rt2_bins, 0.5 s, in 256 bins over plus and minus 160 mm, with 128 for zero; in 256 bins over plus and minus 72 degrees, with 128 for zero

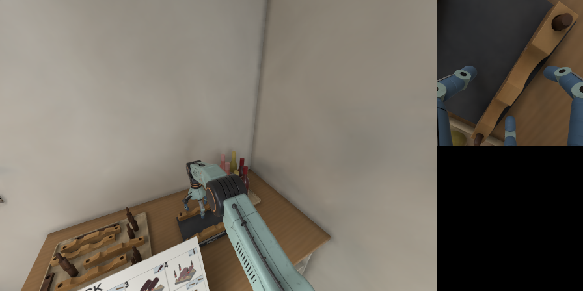R 660 -17 45, -10 2 -100, 100 2 -10, 104, tips 0 -60 147, 52 30 147, -52 30 147. Base. Camera 50 168 743, 80 -41 -44, -45 -89 0

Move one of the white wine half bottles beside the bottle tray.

0 126 125 165 121 129 147 67 128 128 128 128 128 128 128 128 128 128 128 128
